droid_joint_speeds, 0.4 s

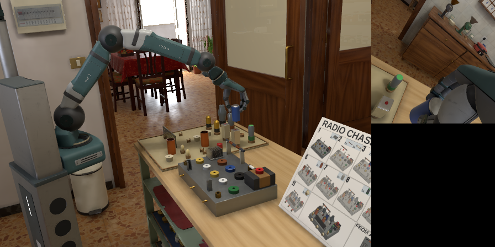R joints 37 30 85 28 0, 591 -383 1017, 0 0 -100, 79 -61 0, 24, tips 15 26 124, 21 65 125, 4 66 125. Torso joints 582. Base. Camera -462 -1239 1422, 64 70 -32, 72 -69 -8

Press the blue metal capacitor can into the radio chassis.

[0.34, -0.18, 0.28, -0.09, 0.01, 0.90, 0.000, 0.000, 0.000, 0.000, 0.000, 0.000, 0.000, 0.000, 0.000, 0.000, 0.000, 0.000, 0.000]
